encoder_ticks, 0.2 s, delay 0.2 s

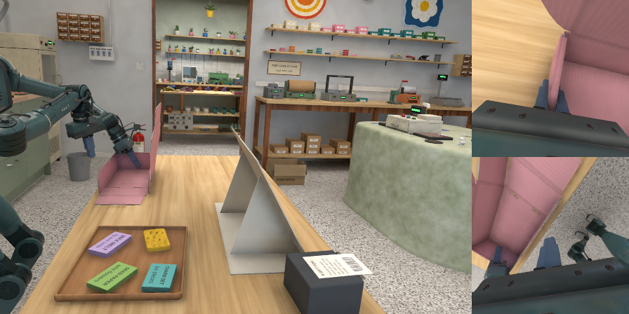R joints 58 44 -57 117 70 -98 115, 429 -160 931, 14 13 -98, -78 -60 -19, 0. L joints 74 22 -96 82 47 -58 63, 596 57 829, 53 -11 -84, -20 -98 0, 9. Torso joints 386. Base. Camera 523 -1438 1244, 31 92 -24, 95 -31 5
2710,2552,1404,3376,2843,932,3355,0,2891,2301,957,2983,2581,1389,2762,9,386,0,0,2048

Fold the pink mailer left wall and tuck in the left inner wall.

2664,2560,1367,3517,2748,964,3372,0,2899,2292,971,2820,2835,1549,2282,4,386,0,0,2048
